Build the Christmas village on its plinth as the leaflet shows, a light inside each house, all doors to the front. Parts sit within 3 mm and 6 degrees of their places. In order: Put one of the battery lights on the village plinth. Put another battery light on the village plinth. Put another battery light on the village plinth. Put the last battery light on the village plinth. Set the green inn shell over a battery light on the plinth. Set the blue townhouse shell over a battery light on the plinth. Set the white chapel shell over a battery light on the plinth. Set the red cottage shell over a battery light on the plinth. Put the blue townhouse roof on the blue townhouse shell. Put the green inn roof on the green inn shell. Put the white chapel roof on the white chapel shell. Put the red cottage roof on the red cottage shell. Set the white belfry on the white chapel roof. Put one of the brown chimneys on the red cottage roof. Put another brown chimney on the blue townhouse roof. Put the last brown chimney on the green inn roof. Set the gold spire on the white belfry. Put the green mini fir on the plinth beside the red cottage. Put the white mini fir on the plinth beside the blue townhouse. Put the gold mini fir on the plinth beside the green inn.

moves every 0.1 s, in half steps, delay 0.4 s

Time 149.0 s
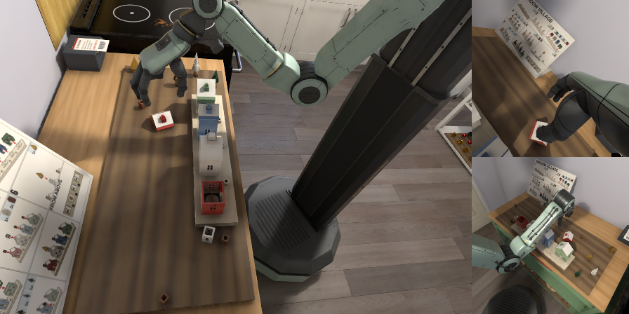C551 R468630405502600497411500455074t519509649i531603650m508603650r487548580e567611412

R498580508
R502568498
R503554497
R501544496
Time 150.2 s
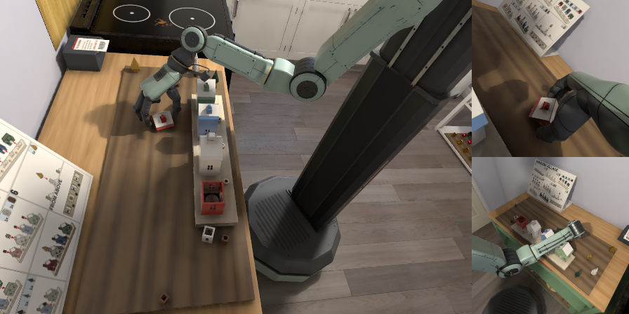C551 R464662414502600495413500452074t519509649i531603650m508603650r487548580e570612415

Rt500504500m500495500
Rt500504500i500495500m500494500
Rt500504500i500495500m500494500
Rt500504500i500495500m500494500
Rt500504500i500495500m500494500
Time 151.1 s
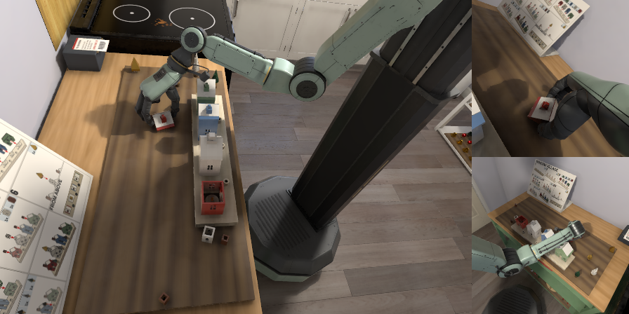C551 R464662414502600495413500452056t519517649i531592650m508592651r487548580e569612415

Rt501512499i500497500m500495499r500500496
Ri499496500m500495499r500500496
Rt501511499i499494500m500493499r500500496
Ri499494499r500500497
Rr500500497
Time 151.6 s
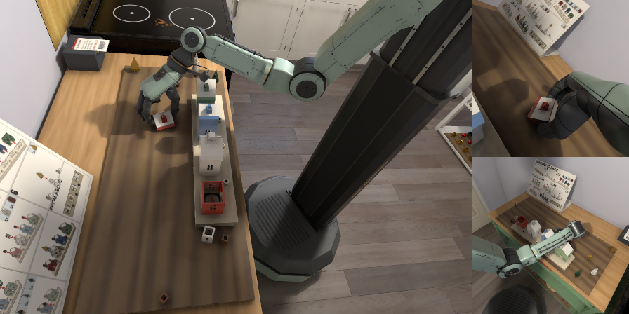C551 R464662414502600495413500452054t520517649i531591650m508590650r487548577e569612415

Rt500511499i500495499r500501497
R500494500
R500486500r500501497
R498476500
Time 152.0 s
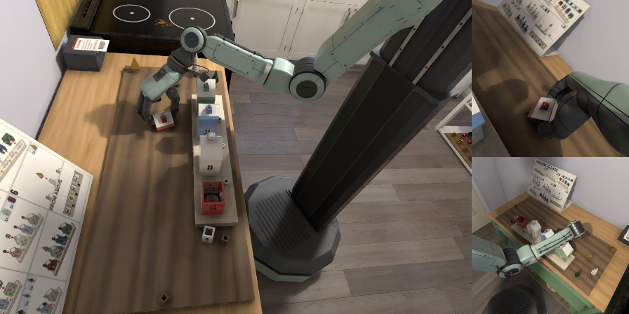C551 R464662414502600495413500452053t520517649i530590650m508590650r487548573e569612415

R498468500r500501498
R498456498
R499446496r499502499
R501436488
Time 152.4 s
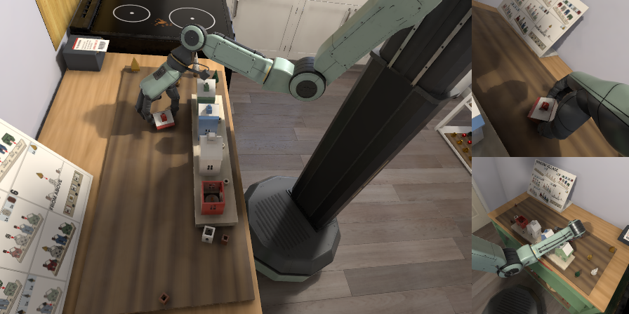C551 R463659414502600495412500452054t520517649i531590650m508590650r487550569e569612415

R504430474500504500500
R513438452500508500500
R522454431498512500500
R523470417498514500500
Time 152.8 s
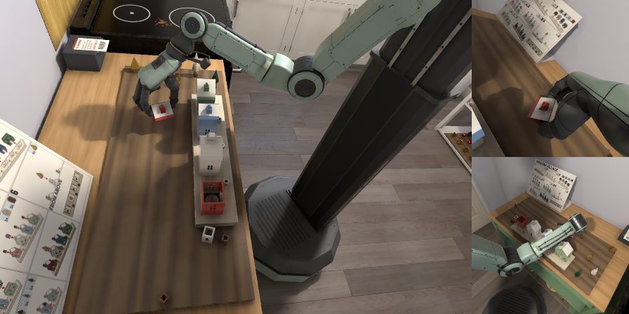C551 R463648413502600495412499452054t520517649i531590650m508590650r486552568e568611415

R520478410500516500500
R517482409500516500500
R515482409500516500500
R517480409498516500500
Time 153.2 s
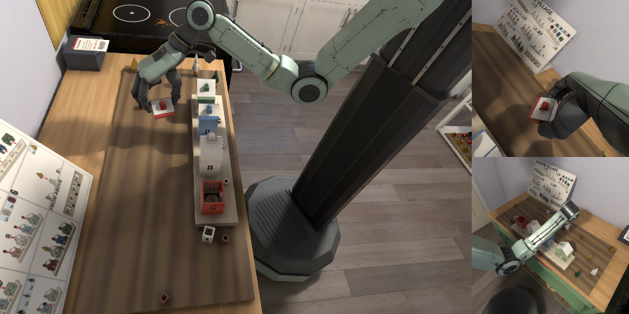C551 R467637399501600494409499459054t520517649i531590650m508590650r486552568e571613409

R517480407498514502500
R521480408500514502500
R527482410500514500500
R533484411498514500500
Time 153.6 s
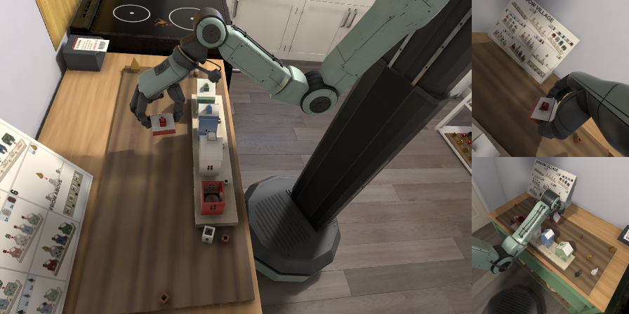C551 R471633379500600494404499472053t520517649i531590650m508590650r486552568e575614402

R542486415498512502500
R560490427500510500500
R573492441500508500500
R582494457
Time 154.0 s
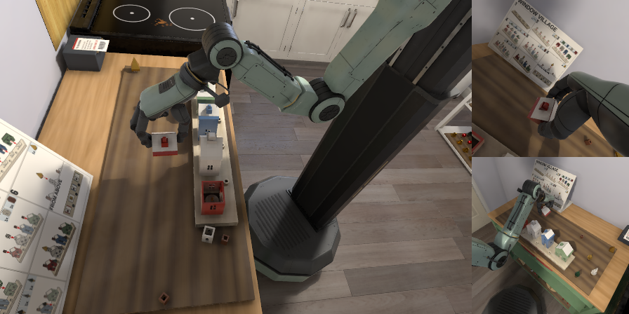C551 R476629359499600494402498483053t520517649i531590650m508590650r486552568e577615395

R583500470
R578512475
R566524478
R545536484
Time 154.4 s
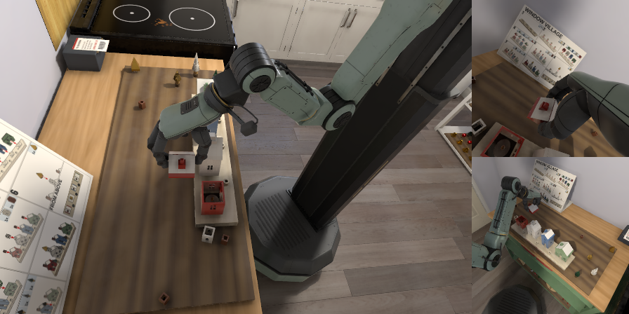C551 R492627345497600494401497489053t520517649i531590650m508590650r486552568e586617392

R523544491
R509544496
R504534499
R502522500
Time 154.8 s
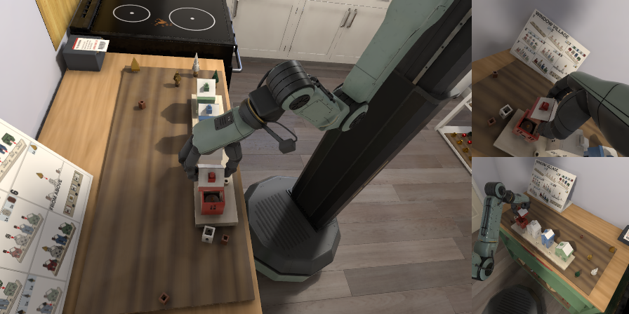C551 R506632340497600494401496489053t520517649i531590650m508590650r486552568e596619396

R500514500
hold
hold
hold
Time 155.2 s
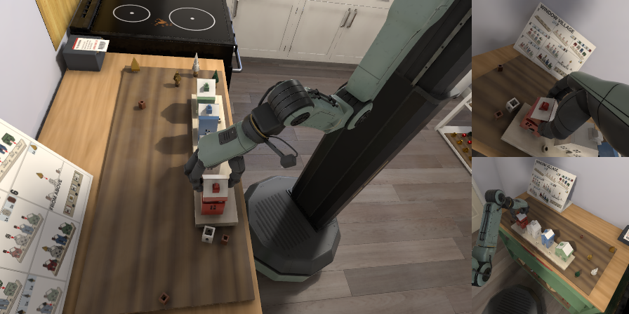C551 R507639340498600494401497489053t520517649i531590650m508590650r486552568e600620399

R500500500
hold
R500500500500502500500
R498502500500502498500
hold
R498502500
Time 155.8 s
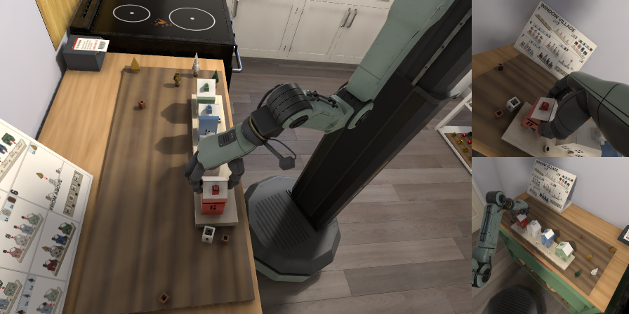C551 R507640340498600494401497489053t520517649i531590650m508590650r486552568e600620399

R500502500500500498500
hold
hold
R498500500502502498500
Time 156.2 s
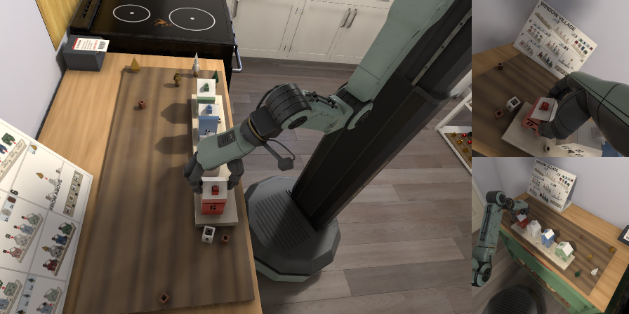C551 R507641339499600494401498489053t520517649i531590650m508590650r486552568e600619398

hold
R500502500
hold
hold
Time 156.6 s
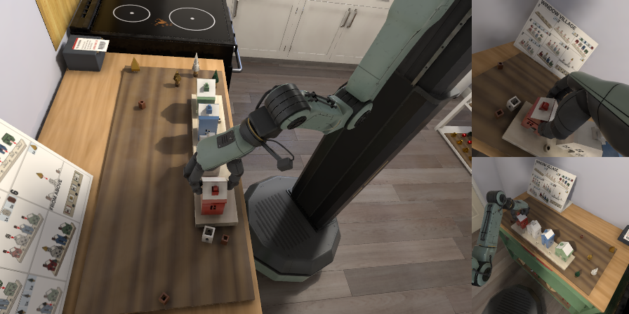C551 R507641340500600495400500490053t520517649i531590650m508590650r486552568e599619398

hold
hold
R498500500500498500500
hold
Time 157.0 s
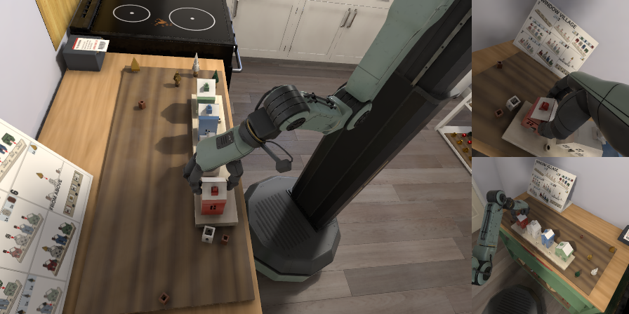C551 R507641340500600496400500490053t520517649i531590650m508590650r486552568e599619398

hold
R500500502
R500502500
R500504500
R500504500
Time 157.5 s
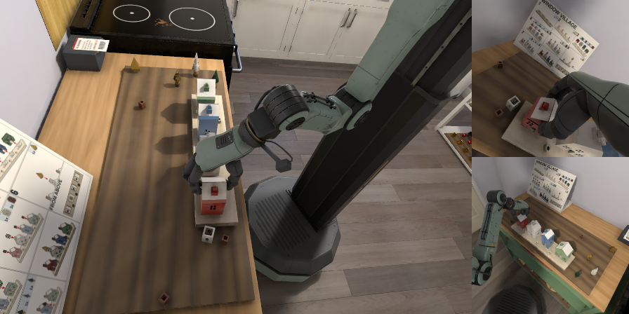C551 R507641340500600496401500489053t520517649i531590650m508590650r486552568e599619398

hold
R500502500
R500504500
hold
R500502500
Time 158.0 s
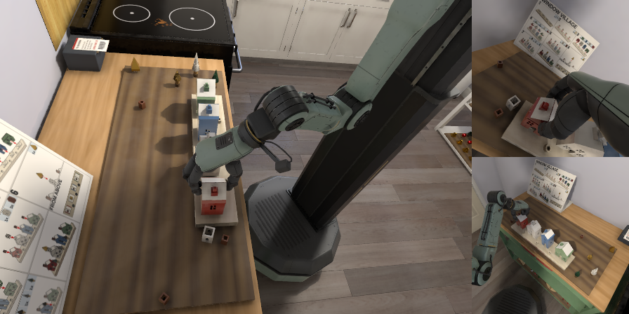C551 R507642340500600496401500489053t520517649i531590650m508590650r486552568e599619398

R500502500
R500504500
R500504500
R498504502
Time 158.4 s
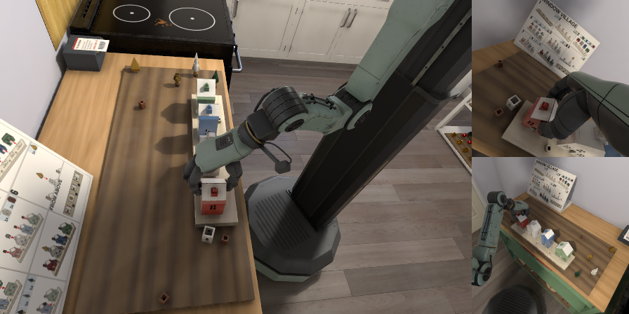C551 R507643340500600496401500489053t520517649i531590650m508590650r486552568e599619398

R500504502
R500500500m499495499
hold
hold
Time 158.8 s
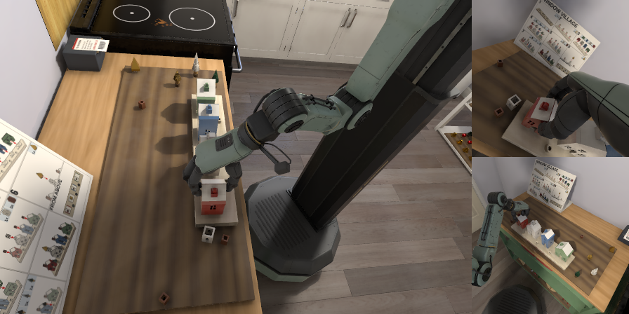C551 R507643340500600495401500489053t520517649i531590650m509590650r486552568e599619398

hold
hold
hold
Rt501509499i500496499m500496499
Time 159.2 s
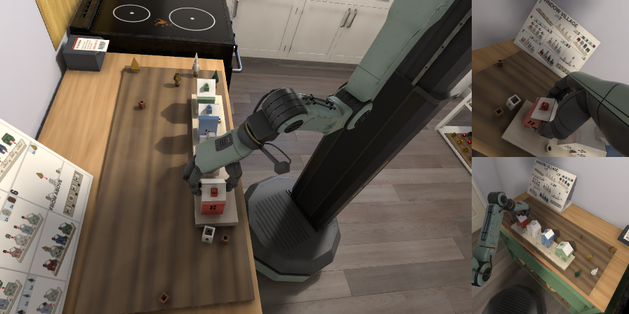C551 R507643340500600496401500489055t519517649i531590650m508590650r486552568e599619398

Rt500504500i500499500m500498500
Rt500499500i500501500m500501500
hold
Rt500499500i500501500m500501500
Ri500501500m500501500
Rt500498500i500503500m500503500
Rt500494500i500507500m500508500r500499503
Rt500492500i500510500m500510500r501497507
Rt500495500r501497508
Rt500499500r500499506
Rr500500505
Rt500501500r500500503
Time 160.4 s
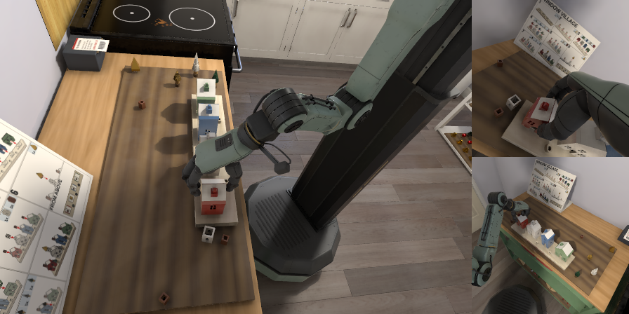C551 R507644340500600496401500489066t519511649i531596650m508597650r486551570e599619398

R500494500
R500486500
R500474500r500500501
R502462500
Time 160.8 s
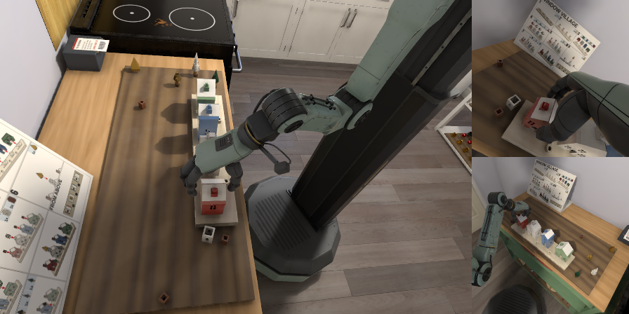C551 R507644340500600496401500489074t519509649i531602650m508602650r486549578e599619398

R502450500
R501442496
R501448480508504500500
R501462461519508498500
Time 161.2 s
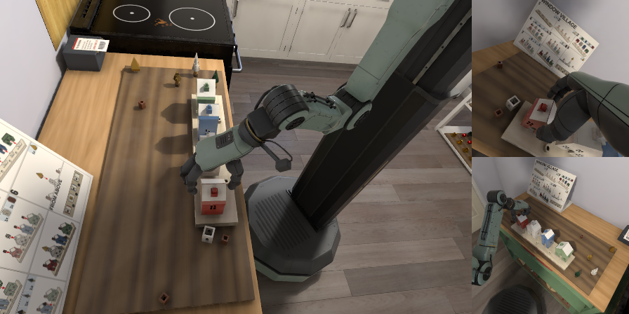C551 R507639340500600495401500490074t519509649i531602650m508602650r487549580e598619397

R500484447525510499500
R501504443527512500500
R503512441527512500500
R505512442527512500500
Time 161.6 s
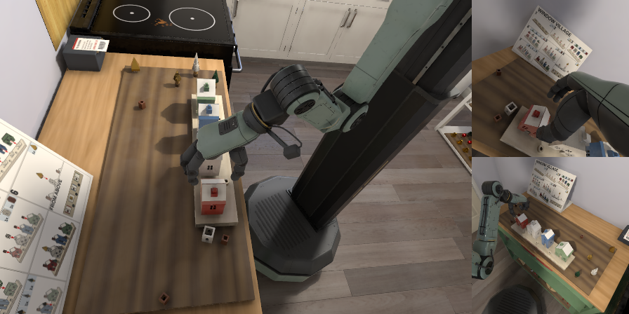C551 R507628337500600499400500492074t519509649i531602650m508602650r487549580e590617389

R504512446525510499500
R502510453520508501500
R500508463516506502500
R500506471512506501500
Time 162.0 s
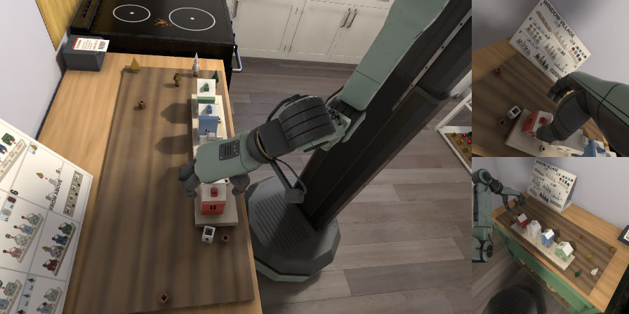C551 R508628325501598520400501501074t519509649i531602650m508602650r487549580e584612374

R500504482508504500500
R500502490504502499500
R501502496
hold
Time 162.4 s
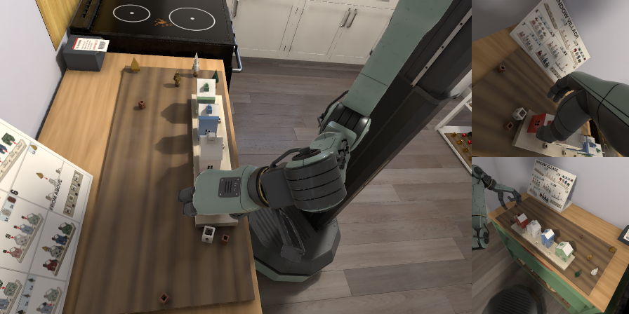C551 R508631316502594534400500508074t519509649i531602650m508602650r487549580e581607364

hold
hold
Ri499501500m500500499
Rt500496500i497507501m499490497
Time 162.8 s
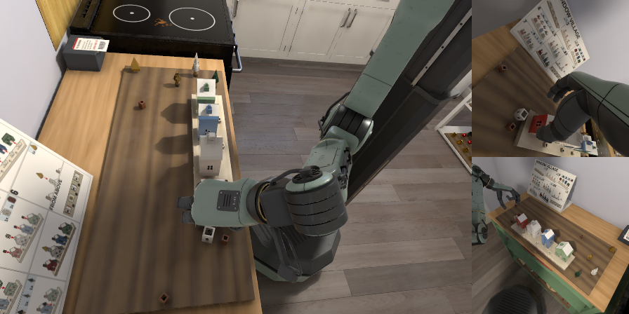C551 R508631314503593537400500509074t519509649i531602650m508602650r487549580e581606362

Rt500488501i494515501m498467480
Rt500482499i493517499m499457459
Rt501483498i493514497m501466447
Ri495508498
Rt500495499
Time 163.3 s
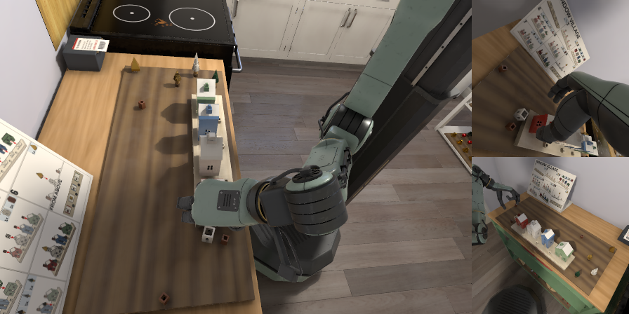C551 R508631314503593537400500509076t519504650i528611651m507587644r487549580e581606362

Rm501499495
hold
Rt500503501i499491502m500500499
R500504500t500506501i499488501
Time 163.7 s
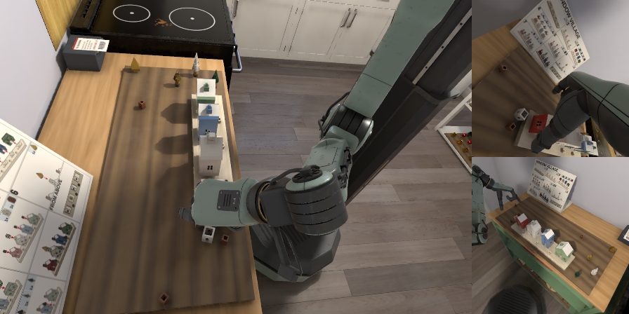C551 R508631314503593537400500509083t520487647i520625648m508553592r487549580e581606362

R498508502502502500500t500509501i500487501
R497514503502504500500t500510500i500489500
R497520503502504500500t500510500i500490500
R497524505502504500500t500511500i500490500
R495524505502504500500t500511500i500490500
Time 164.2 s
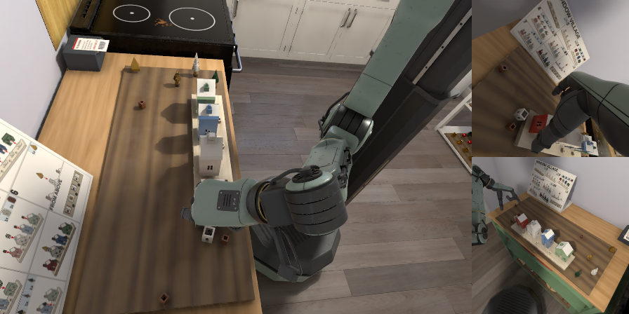C551 R508632314503593537400500509073t520492649i519614650m508553590r487549580e581606362

R495526503502506500500t500511500i500489500
R497526503502506498500t500511500i500489500
R497526503502504498500t500511500i500489500
R497526503502504500500t500511500i500494500
